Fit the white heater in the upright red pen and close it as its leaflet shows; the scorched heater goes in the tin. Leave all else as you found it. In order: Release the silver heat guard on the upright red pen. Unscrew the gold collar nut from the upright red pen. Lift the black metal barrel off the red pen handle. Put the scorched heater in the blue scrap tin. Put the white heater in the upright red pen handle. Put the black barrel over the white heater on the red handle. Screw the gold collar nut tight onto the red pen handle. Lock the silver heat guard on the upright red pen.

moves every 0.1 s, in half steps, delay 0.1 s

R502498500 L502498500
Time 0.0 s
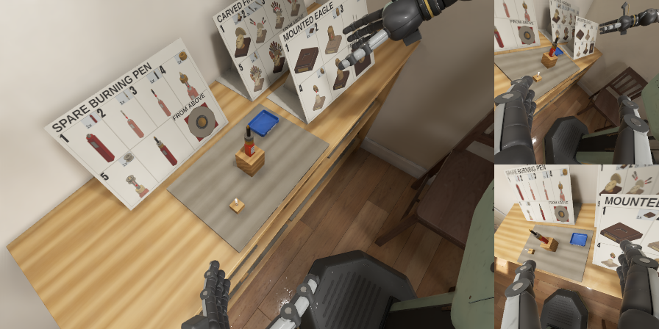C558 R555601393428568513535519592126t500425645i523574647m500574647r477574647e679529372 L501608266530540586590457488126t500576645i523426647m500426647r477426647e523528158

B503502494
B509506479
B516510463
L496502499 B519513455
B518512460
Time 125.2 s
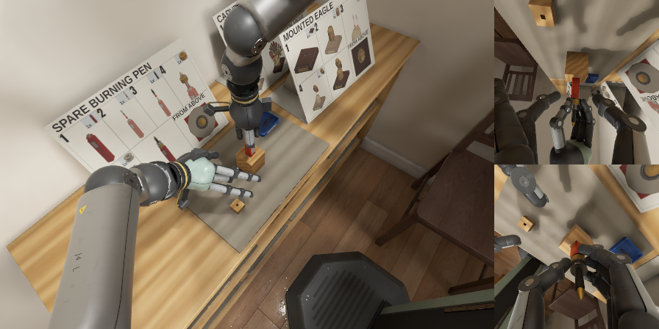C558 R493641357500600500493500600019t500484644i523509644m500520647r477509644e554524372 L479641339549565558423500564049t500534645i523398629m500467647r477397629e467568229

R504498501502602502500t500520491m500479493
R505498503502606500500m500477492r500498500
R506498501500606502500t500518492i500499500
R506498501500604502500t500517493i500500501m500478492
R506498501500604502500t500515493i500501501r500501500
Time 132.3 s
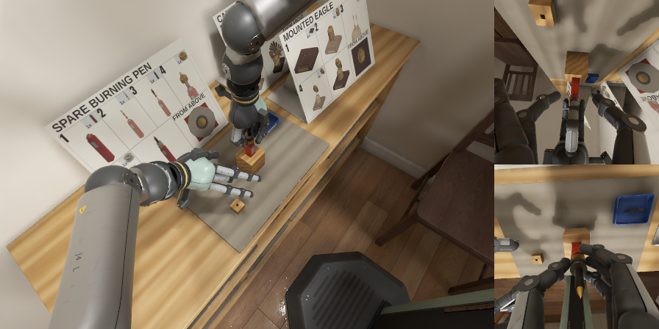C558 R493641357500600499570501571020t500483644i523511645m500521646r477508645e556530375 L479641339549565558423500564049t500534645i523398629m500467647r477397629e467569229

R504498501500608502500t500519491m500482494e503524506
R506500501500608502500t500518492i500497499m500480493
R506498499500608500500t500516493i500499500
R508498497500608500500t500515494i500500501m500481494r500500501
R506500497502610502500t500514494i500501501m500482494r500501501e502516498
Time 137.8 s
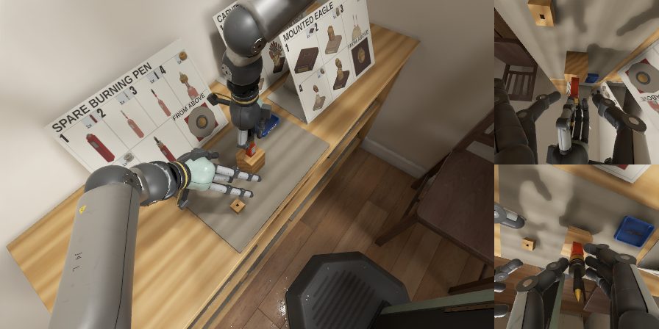C558 R494641357500600500520500598023t500479645i523519647m500520647r477519647e554525372 L479641339549565558423500564049t500534645i523398629m500467647r477397629e467568229

Rt500503499i500498499m500498499r500498499
Rt500512496i500494498m500493498r500494498
R504498501500510500500t500520491i500491496m500488495r500491496
R504498501500548500500t500524488i500489495m500486494r500489495
R504498501502588502500t500522489m500485494r500492497
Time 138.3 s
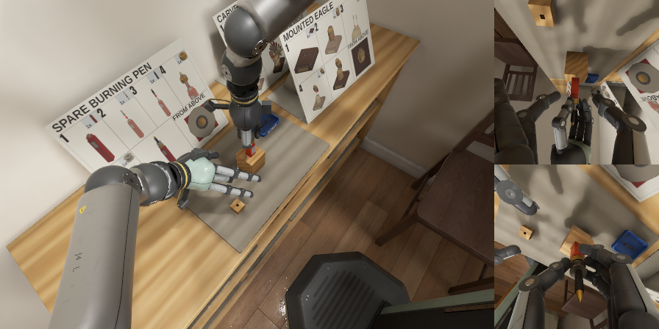C558 R493641357500600500509500600019t500483644i523510644m500520647r477511644e553523371 L479641339549565558423500564049t500534645i523398629m500467647r477397629e467568229

R507498503502606502500t500521490i500494498m500481493r500494498
R507498503500612502500t500519491i500497500m500478493
R506498501500612502500m500477492r500498500
R506498499500612502500
R508498499500612502500t500516493m500478493
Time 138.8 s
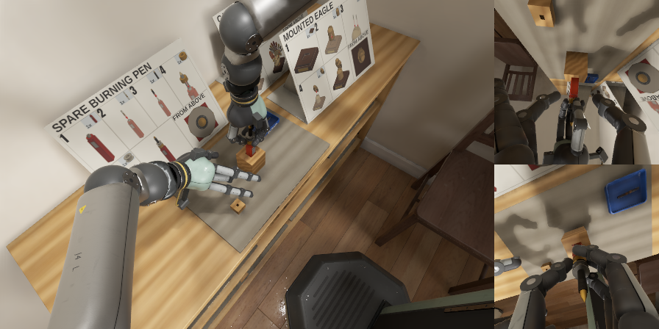C558 R493641357500600500588500547018t500486643i523503642m500522647r477504642e556531375 L479641339549565558423500564049t500534645i523398629m500467647r477397629e467568229

R508498497500610502500t500515494i500501501r500501501e501526504
R505498493500612500500t500514494m500479493
R503498493500612502500t500513495i500502501m500480494r500502501
R503498495500612502500t500512495i500502501m500483495r500502501e502516500
R503498495500612502500t500511496i500503501m500484496r500503501
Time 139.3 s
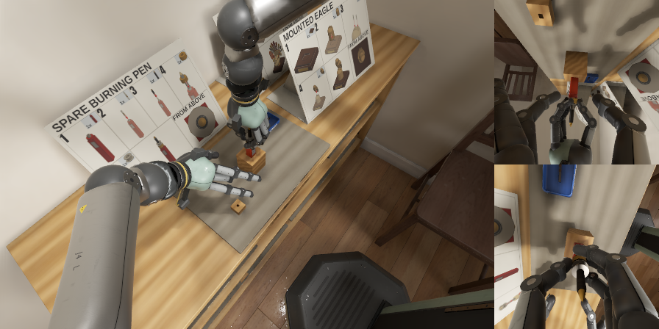C558 R494641358500600500585500448019t500486644i523504643m500522647r477505643e558539377 L479641339549565558423500564049t500534645i523398629m500467647r477397629e467568229

R501498494500612502500t500510496m500483495e493506495
R499498494500610502500t500509497i500502501e493496493
R497498492502610502500r500502501e494496491
R497498494502610502500m500484495e495506493
R497498496501612504500t500509496i500501500m500485495e495502497
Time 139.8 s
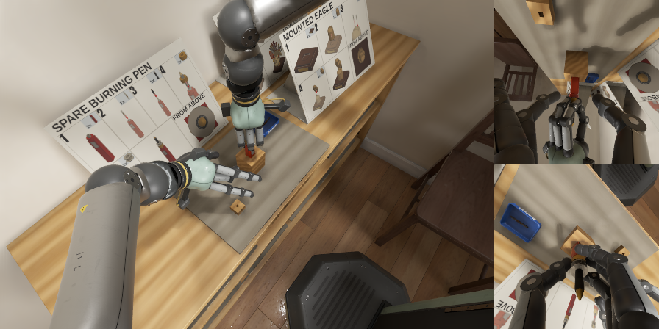C558 R494641357501600500499500400019t500484645i523507644m500521648r477507644e558539377 L480641339549565558423500564049t500534645i523398629m500467647r477397629e467568229

R498498498501612504500t500509496i500502500m500488496r500501500e495496497
R498498498502610502500t500508496r500501500e497502492
R498498498502612502500t500508497m500487496e495502493
R498498500503612504500t500510496m500486496e497500496
R498498502503610504500t500514494i500498499m500485495r500498499e500504498
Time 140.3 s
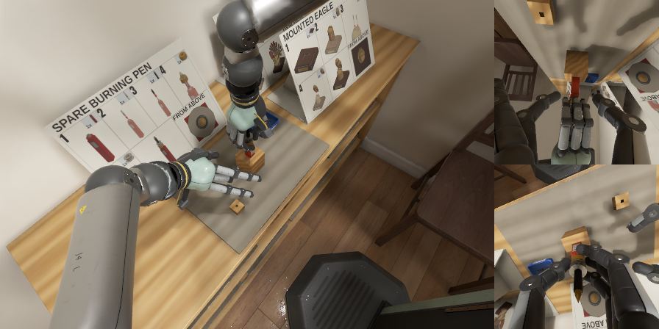C558 R494641357501600500413501451020t500483645i523509644m500520647r477509644e558539377 L479641339549565558423500564049t500534645i523398629m500467647r477397629e467568229

R501498504500610502500t500515494m500485495e495500497
R501498504500612502500t500516494i500497499m500484495r500497499e495504497
R501498504502612502500e497506496
R501498504502606502500
R503498504500566502500t500514494
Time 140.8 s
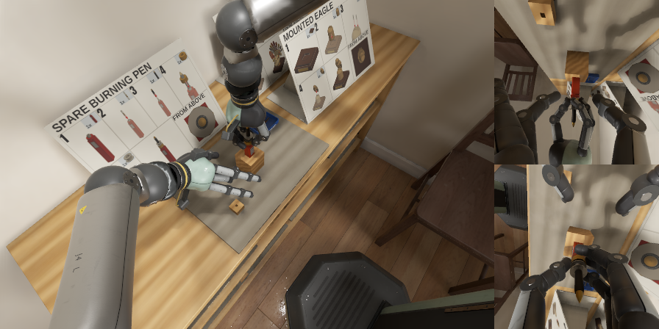C558 R494641356501600500413501549019t500484645i523506643m500520648r477506643e558539377 L479641339549565558423500564049t500534645i523398629m500467647r477397629e467568229

R503498506t500512495i500501501r500501501
Rt500511496m500485495
R503498504502502500500t500510496i500502501r500502501
Rt500509496m500486495
Rt500509497m500487496r500502501
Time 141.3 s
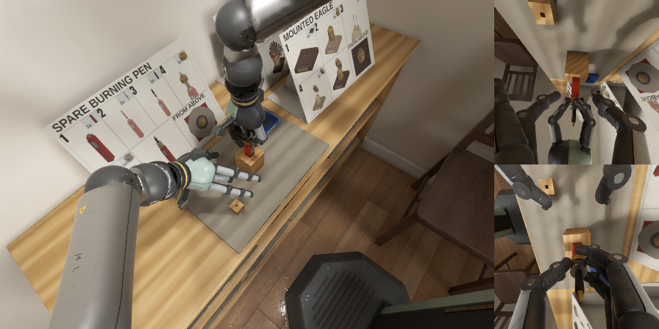C558 R494641356500600500424500565019t500484645i523507644m500521648r477507644e558541377 L479641339549565558423500564049t500534645i523398629m500467647r477397629e467568229

Rt500506498m500490497r500501500
R505498503500500500500t500503499m500497499
Rt500501500m500501500r500499500
R503498504500498500500t500500499r500500499
R503500504500490500500t500499500i500501500m500501500r500501500
R503500504500454500500i500502500m500501500r500502500e495486495
R505498503500414500500t500498500i500504500m500503500r500504501
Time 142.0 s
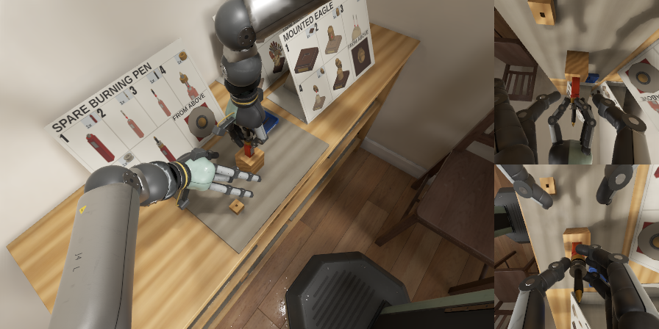C558 R494641357501600500421501562023t500481645i523508644m500522648r477508644e558541377 L479641339549565558423500564049t500534645i523398629m500467647r477397629e467568229

R502496502498396500500t500494499i500510501m500506499r500510501e491470493
R502498502498390498500t500490499i500514502m500506499r500514502
R504498501500392498500t500492500i500513502m500504500r500512502
R504498499500390500500t500496500m500500499r500508501e488468488
R504498499498390498500m500498500r500505501 Le501504508
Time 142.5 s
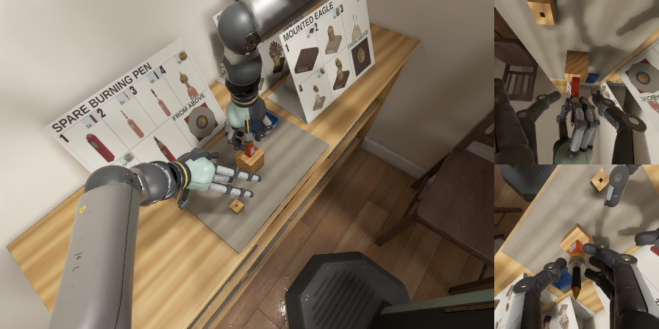C558 R494641357500600500404501473036t500474645i523520646m500528647r477520646e556534375 L479641339549565558423500564049t500534645i523398629m500467647r477397629e467568229

R504498501498392498500i500502500
R504498499498390498500m500498500
R502496500498390500500e495486493
R502500500500392500500e495500493
R504498501500392498500e498506498
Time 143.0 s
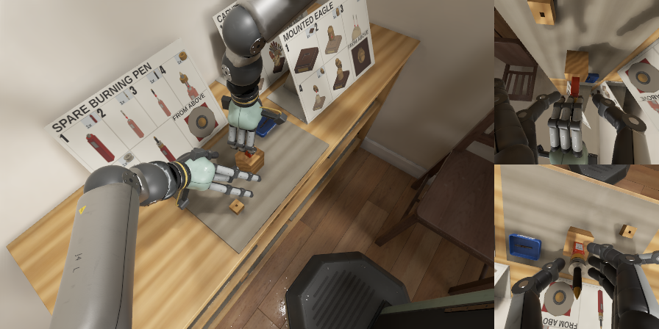C558 R494641357500600500475500403035t500473645i523525646m500526647r477525647e554526373 L479641339549565558423500564049t500534645i523398629m500467647r477397629e467569229

R504498501500390498500e497506496
R502498500498392498500e498502498
R502498500498392498500e498502498
R504498499498390500500e500504500
R504498499500390500500e497502496
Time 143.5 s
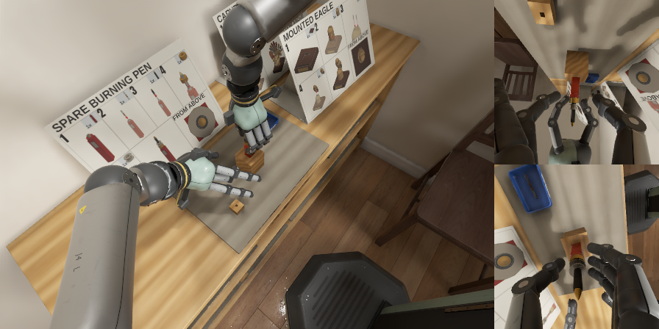C558 R494641357500600500570500428035t500473645i523525646m500525647r477525647e554526373 L479641339549565558423500564049t500534645i523398629m500467647r477397629e467569229

R502498500500392498500t500502500i500499500m500498500r500498500e495504495
R502500500500390498500m500499500e495504495
R502498500498392498500t500509498i500496499m500495499r500495499e498504498
R504498499498390498500t500502500i500498500m500498500r500499500e500506502
R504498501498392498500t500505499i500498500m500497499r500497499e497504496
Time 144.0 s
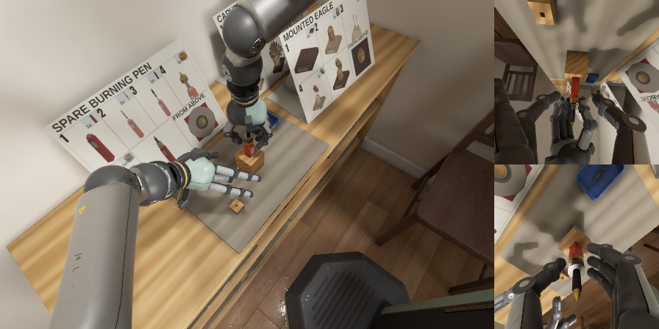C558 R493641357500600500597500524031t500475645i523524646m500524647r477523647e554526373 L479641339549565558423500564049t500534645i523398629m500467647r477397629e467569229

R504496501500392500500t500511496i500494499m500493498r500493498e497498496
R502498500498390500500t500520492i500489497m500489497r500488497e498500498
R504500499498392498500t500522490i500488496m500488496r500488496e498506498
R507500503500398498500t500520491i500490497m500488496r500490497e495502493
R507498505500438500500t500519492m500485496
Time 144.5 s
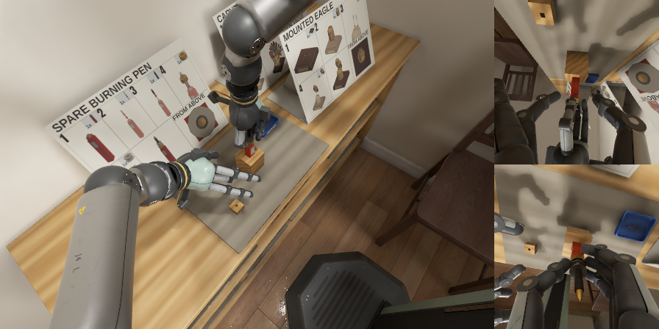C558 R493641356500600499529501596019t500483642i523514644m500520646r477512644e554526373 L479641339549565558423500564049t500534645i523398629m500467647r477397629e467569229

R507498505500480500500
Rt500517493i500498500m500482495r500498500
R505500505500512500500i500498500m500480494r500498500
R505500505500550500500m500479493r500498500
R507500505502590502500t500517493i500498500r500498500
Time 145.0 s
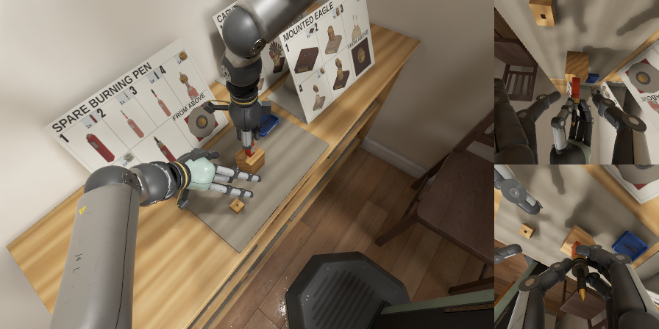C558 R493641356500600500504500600019t500486642i523507642m500522647r477506642e554525372 L479641339549565558423500564049t500534645i523398629m500467647r477397629e467569229

R507500503502608502500m500479493
R509500503500612500500t500518492
R509500503500612500500i500499500m500478493r500499500
R508500501500610502500e503526508
R508500499500612502500
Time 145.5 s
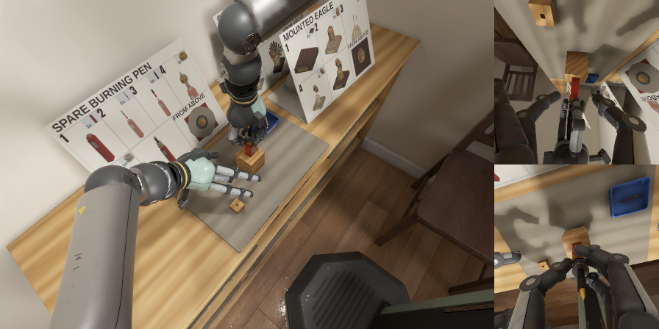C558 R493641357500600500583500556019t500486643i523506642m500522647r477504642e556533376 L479641339549565558423500564049t500534645i523398629m500467647r477397629e467569229

R510500496500612500500
R508500497500612500500
R506500497502612502500e500518498
R506500497502610502500e497504496
R505500495500610502500e495502497
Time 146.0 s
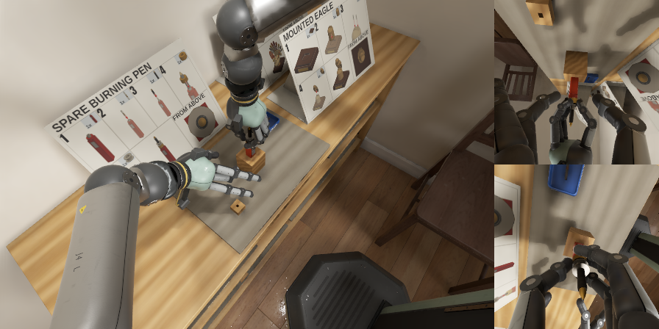C558 R493641358500600500590500457019t500486643i523505642m500522647r477504642e558539377 L479641339549565558423500564049t500534645i523398629m500467647r477397629e467569229

R503500495500614502500t500517493m500477492r500499500e497506496
R503500495500612502500e493504495
R501500496500612502500e495500495
R499500494502612502500t500516493e495506493
R497500494502612502500t500515493r500501500e497502492
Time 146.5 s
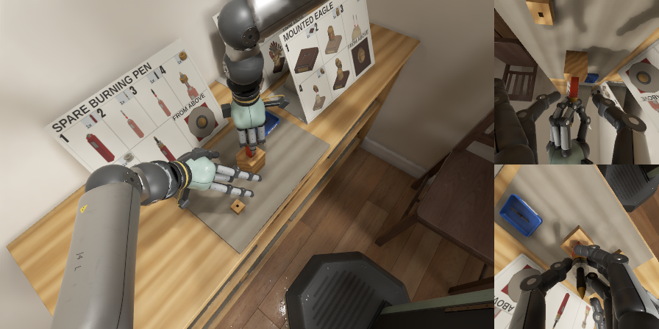C558 R494641358500600500510500400019t500486644i523505642m500522647r477503642e558539377 L480641340549565558423500564049t500534645i523398629m500467647r477397629e467569229

R497500494502612502500t500514494i500501501m500478493r500502501e497504492
R497500496502614502500t500513494m500479493e495506493
R500500498502614502500i500502501m500480493r500502501e497500494
R500500500503612504500e495502497
R500500500503614504500t500513495m500481494e495504497
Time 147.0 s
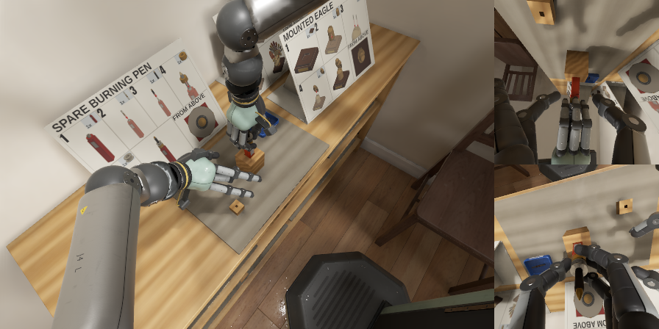C558 R494641357501600500419501441019t500484644i523506643m500521647r477505643e558539377 L480641339549565558423500564049t500534645i523398629m500467647r477397629e467569229

R500500500500614502500e499498496
R500500502500612502500t500514494e497504496
R500500502502614502500
R500500498500606502500
R499500496500566502500
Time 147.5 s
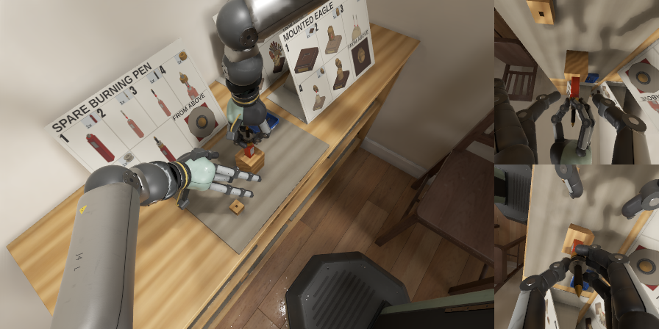C558 R494641357501600500408501540018t500484644i523507643m500520647r477505643e558541377 L479641339549565558423500564049t500534645i523398629m500467647r477397629e467569229

R498500498500526502500
hold
Rt500513495i500502501m500483494r500501501
hold
Rt500510496m500487496r500501500
Rt500504499i500501500m500496499r500500499
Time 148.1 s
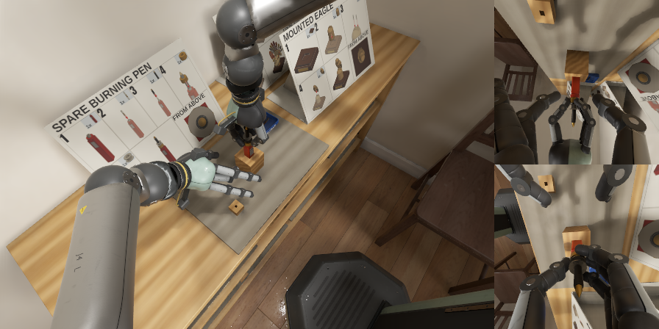C558 R494641357500600500423500564019t500483645i523507644m500520647r477506644e559543377 L479641339549565558423500564049t500534645i523398629m500467647r477397629e467569229

R500498498t500500499i500500499m500501500
Rt500500499
Rt500500499i500501500m500501500r500501500
Rt500500499m500501500r500502501
Rt500498500i500504501m500503500r500504501
Rt500494500i500510502m500506500r500511502
Rt500491500i500514502m500506499r500515502
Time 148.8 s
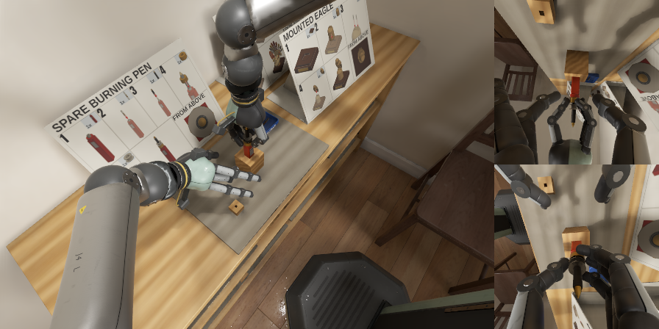C558 R494641357500600500424500565025t500480644i523509643m500523647r477508644e559543377 L479641339549565558423500564049t500534645i523398629m500467647r477397629e467569229

Rt500492500i500513502m500504499r500514502
Rt500496501i500509502m500501500
Rt500499500m500498500r500505501
Ri500503501m500498500r500503501
hold
hold
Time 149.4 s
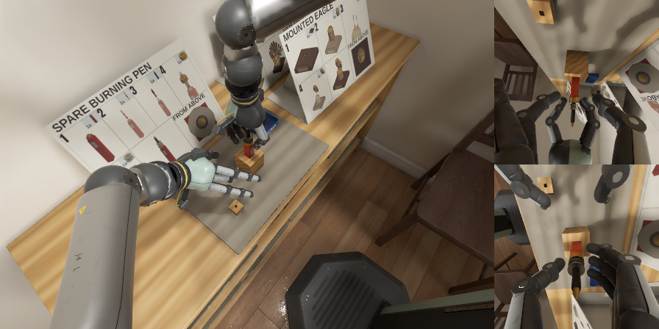C558 R494641357500600500424500565035t500473645i523524646m500526647r477524646e559543377 L479641339549565558423500564049t500534645i523398629m500467647r477397629e467569229

R501488496503500504500
R501480492505500505500t500501500i500498500m500498500r500499500
R503480491505500505500t500502500i500499500m500499500
R504488497503500504500t500508498i500496499m500496499r500496499
R504494499502500502500t500502500i500499500m500498500r500498500
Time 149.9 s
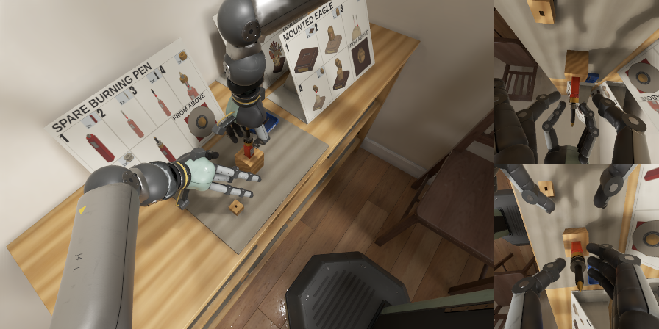C558 R493638355497600503424496565033t500474645i523524646m500524646r477524646e560542378 L479641339549565558423500564049t500534645i523398629m500467647r477397629e467569229

Rt500505498i500497499m500497499r500497499
R502498500t500499501i500500501m500500501r500500501
Rt500502500i500499500m500499500r500499500e497494496
Rt500508498i500496499m500496499r500496499
Rt500501501i500498500m500498500r500498500
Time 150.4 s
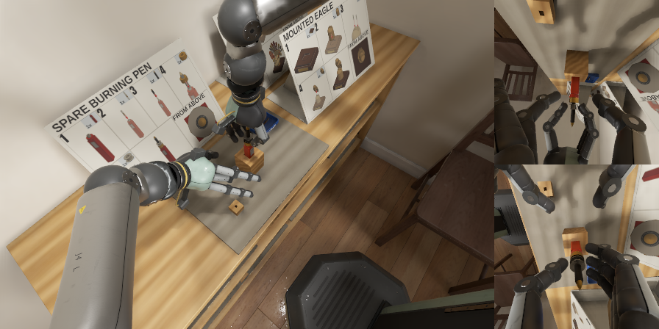C558 R493638356497600503424495565027t500478644i523522646m500522646r477522646e560541378 L479641339549565558423500564049t500534645i523398629m500467647r477397629e467569229

Rt500502501i500496500m500496500r500496500
Rt500501502i500497501m500497501r500497501
Rt500503501i500496501m500496501r500496501
Rt500504500i500496500m500496500r500496500
Rt500504498i500498499m500498499r500498499
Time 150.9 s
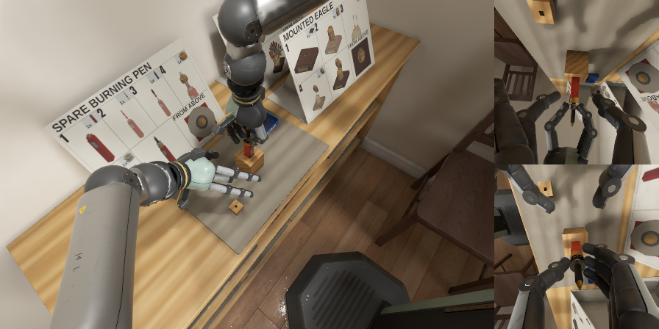C558 R493638356497600503424495565019t500482645i523517647m500518647r477517647e560541378 L479641339549565558423500564049t500534645i523398629m500467647r477397629e467569229

Rt500510496i500496498m500495498r500496498
Rt500512495i500496498m500493497r500496498
Ri500496498m500492497r500496498
Ri500497499m500491497r500497499
Rt500510496i500496499m500488496r500496499
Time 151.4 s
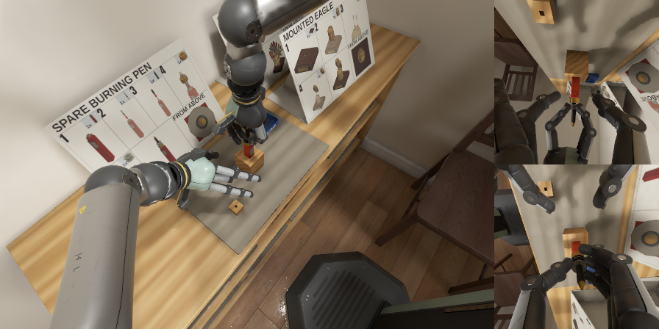C558 R493638355497600503424495565015t500486643i523512644m500519647r477512644e560541378 L479641339549565558423500564049t500534645i523398629m500467647r477397629e467569229

R504500501
Rt500510496
R502502502m500487496
R502504502r500499500
R504504501
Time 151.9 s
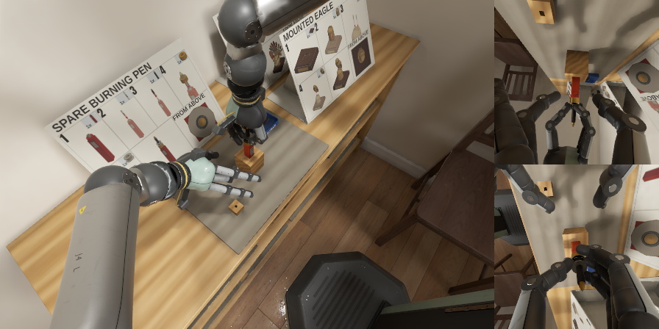C558 R493638355497600503424495565014t500487643i523508644m500518647r477509644e560541378 L479641339549565558423500564049t500534645i523398629m500467647r477397629e467569229

R504506501
hold
Rt500508497i500501501m500489497
hold
Rt500507498
R504500501
R504496501r500501500
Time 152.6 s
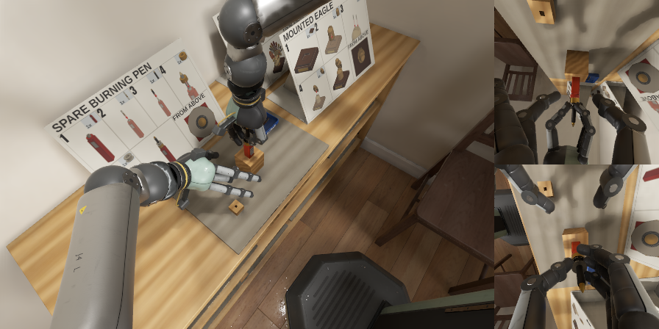C558 R493638355496600504424495565014t500486644i523509645m500518647r477509644e560541378 L479641339549565558423500564049t500534645i523398629m500467647r477397629e467569229

R504492501t500507498m500491497
R504488501t500506498i500501501m500492498
R504488501t500505498
R504490501t500504499i500502501m500493498r500501501
Rt500503499m500493498
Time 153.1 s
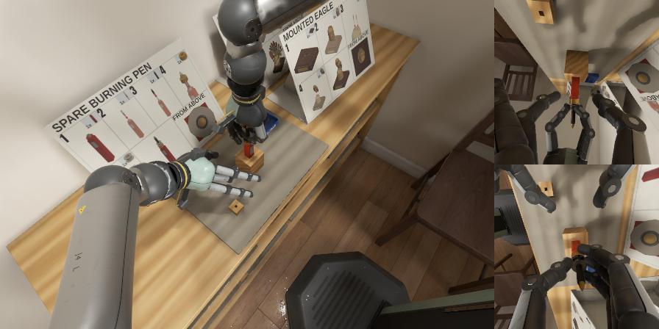C558 R493637356497600503424495565015t500486644i523510645m500519647r477510644e560540379 L479641339549565558423500564049t500534645i523398629m500467647r477397629e467569229

Rt500502499i500502500r500502501
Rt500501499i500502500m500494498r500502501
Ri500502500r500503501
R504496499m500495498
Rt500504499m500493498r500501500
Rt500506497i500499499m500492497r500498499
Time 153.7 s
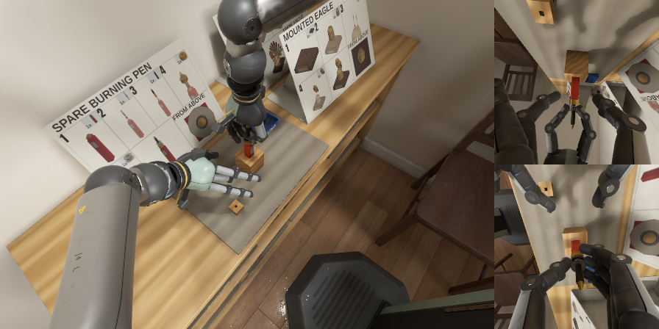C558 R493637356497600503424495565017t500484645i523513646m500518647r477513646e560540379 L479641339549565558423500564049t500534645i523398629m500467647r477397629e467569229

Rt500508497i500497499m500491497r500497499
R504502501
R504506501t500509497m500491497r500498499
R504508501t500508497
Rt500506498m500493498r500499500
R504502501t500501499m500498499r500500501
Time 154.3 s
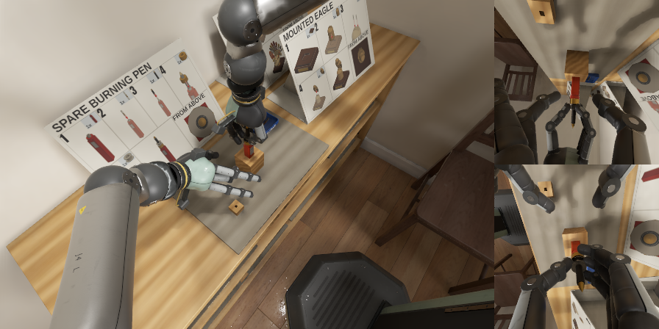C558 R493638356496600503424495565014t500486644i523510645m500518647r477510645e560541378 L479641339549565558423500564049t500534645i523398629m500467647r477397629e467569229

Rt500499500i500501500m500501500r500501500
Rt500499500r500502500
Rt500499500i500502500r500502500
Rt500499500i500502500m500501500r500503500
Rt500497500i500504500m500503500r500504500
Rt500492500i500508501m500507500r500509501
Rt500487500i500512501m500511499r500512501
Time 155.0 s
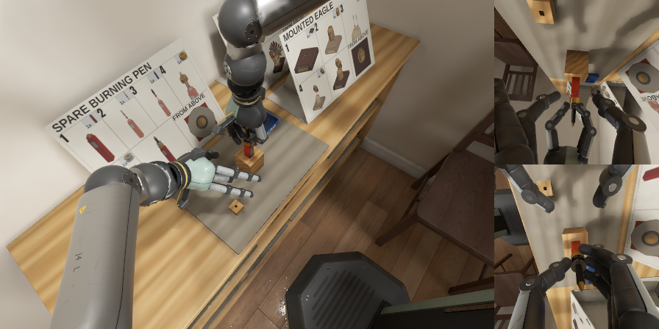C558 R493638356497600504424495565020t500483645i523513645m500520647r477513645e560541378 L479641339549565558423500564049t500534645i523398629m500467647r477397629e467569229

Rt500488500i500514501r500513501
Ri500511501m500505500r500510501
Rm500501500
hold
Rm500499500
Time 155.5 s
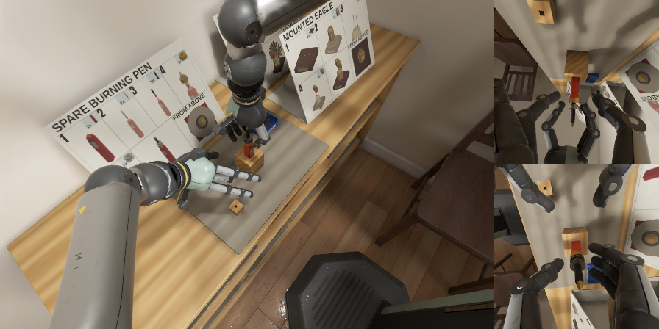C558 R493638356497600503424495565042t500470645i523528646m500530646r477528646e560541378 L479641339549565558423500564049t500534645i523398629m500467647r477397629e467569229

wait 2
R504494499t500498500i500502500m500502500r500503500
R504466499t500494500i500506500m500505500r500506500
R504434501500500502500t500491500i500509500m500508500r500509500e501450508 L502496498t500502500m500498500
R513416504497500507500r500507500e516424522 L492482487t500505500m500495500e497500505
R525414506493500509500t500499500i500501500m500501500r500501500e541432538 L482468475t500508500m500492500e491482483
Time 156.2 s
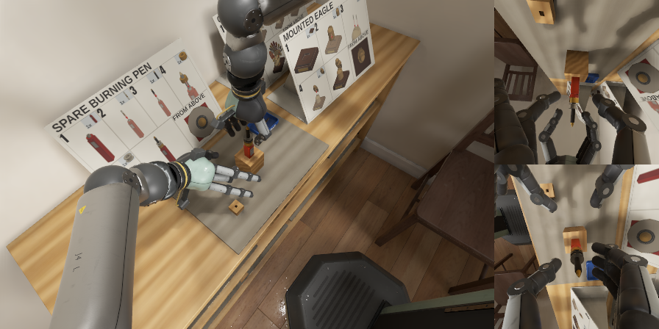C558 R493631356496600504424495565050t500466645i523533646m500533646r477533647e560536380 L479641339549565558423500564049t500535645i523398629m500467647r477397629e467569229

R543440513489500518500t500498500i500502500m500502500r500502500e578470564 L479462469
R558466521484500527500t500495500i500504500m500505500r500504500e611502579 L481464471
R565478524481500530500t500491500i500508500m500509500r500508500e628516576 L484470480
R567480523479500530500t500489500i500511500m500511500r500511500e641522567 L487476484
R562482518481500530500i500508500r500508500 L492484489
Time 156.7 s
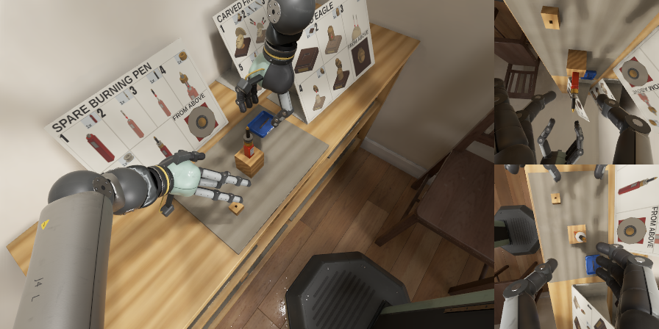C558 R504616360477597493426487566063t500459645i523539646m500540646r477539647e585528397 L473633332549565558423500564064t500542645i523398629m500460647r477397629e465564222

R559482514483500529500
R553486513484500525500
R543486513486500523500
R536490510489498518500
R530492507492498514500
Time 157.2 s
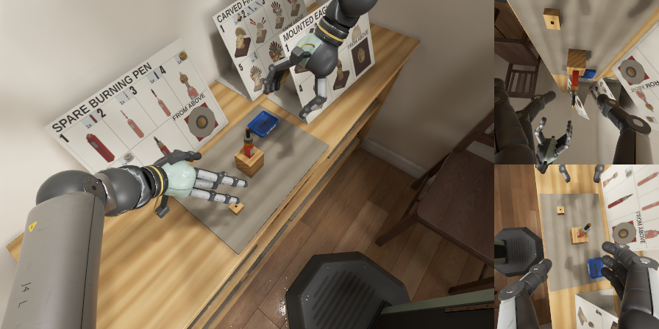C558 R518611365453586479431478569079t500451645i523547646m500547646r477547647e621535406 L472631331549565558423500564065t500542645i523398629m500460647r477397629e465562221

R515494504495500507500
hold
hold
hold
hold
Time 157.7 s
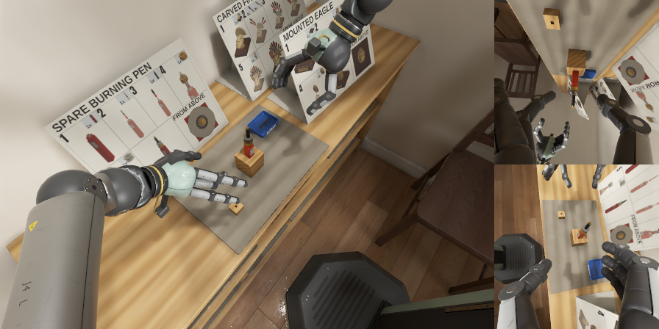C558 R522610366448582476432476569079t500451645i523547646m500547646r477547647e630536405 L472631331549565558423500564065t500542645i523398629m500460647r477397629e465562221

hold
R502498498
hold
hold
R502498498
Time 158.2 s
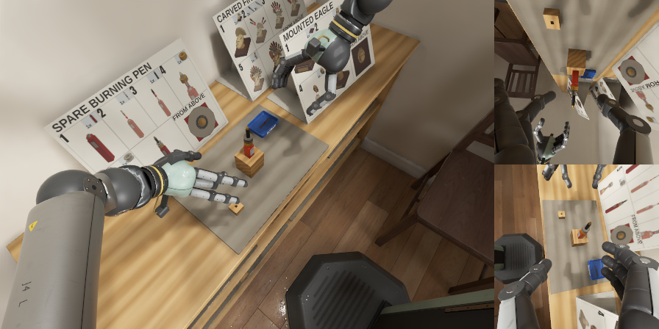C558 R522610366448582476432477569079t500451645i523547646m500547646r477547647e630536405 L472631331549565558423500564065t500542645i523398629m500460647r477397629e465562221

hold
hold
hold
hold
hold
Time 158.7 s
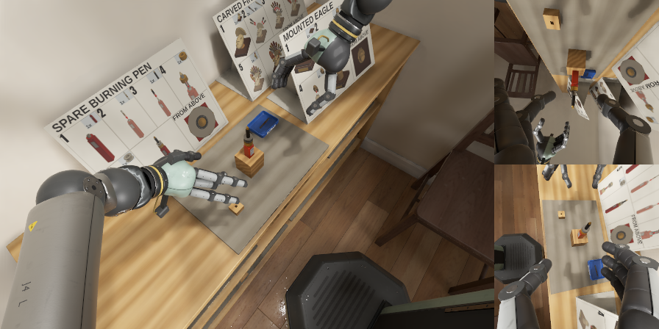C558 R522610366448582476432477569079t500451645i523547646m500547646r477547647e630536405 L472631331549565558423500564065t500542645i523398629m500460647r477397629e465562221

done
